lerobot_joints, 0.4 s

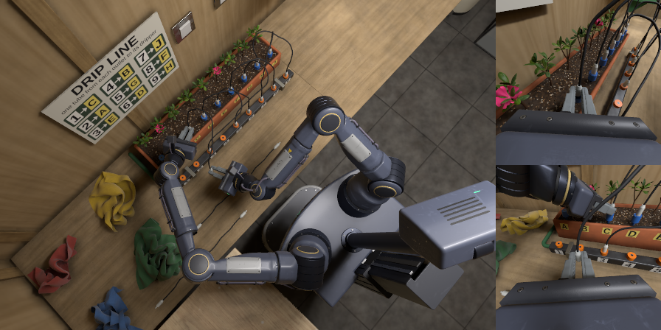R joints -24 63 34 100 -128 61 115, 515 178 116, 82 27 -50, 31 -95 0, 11. L joints 37 66 61 68 -24 41 -64, 688 135 123, 43 -75 -50, -87 -50 0, 11. Torso joints 505. Base. Camera 266 260 1307, 14 -15 -98, -72 -69 0
{"right_j1.pos": -23.9, "right_j2.pos": 62.6, "right_j3.pos": 33.6, "right_j4.pos": 100.2, "right_j5.pos": -127.7, "right_j6.pos": 61.1, "right_j7.pos": 115.0, "right_grip.pos": 10, "left_j1.pos": 37.5, "left_j2.pos": 66.4, "left_j3.pos": 61.2, "left_j4.pos": 68.1, "left_j5.pos": -23.5, "left_j6.pos": 40.9, "left_j7.pos": -64.2, "left_grip.pos": 10, "t1.pos": 505.3, "forward.pos": 0.0, "left.pos": 0.0, "turn_left.pos": 0.0}

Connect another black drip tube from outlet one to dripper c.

{"right_j1.pos": -23.8, "right_j2.pos": 62.7, "right_j3.pos": 33.6, "right_j4.pos": 100.2, "right_j5.pos": -127.8, "right_j6.pos": 61.1, "right_j7.pos": 115.0, "right_grip.pos": 0, "left_j1.pos": 37.6, "left_j2.pos": 66.6, "left_j3.pos": 61.3, "left_j4.pos": 68.0, "left_j5.pos": -23.4, "left_j6.pos": 40.7, "left_j7.pos": -64.3, "left_grip.pos": 23, "t1.pos": 505.4, "forward.pos": 0.0, "left.pos": 0.0, "turn_left.pos": 0.0}
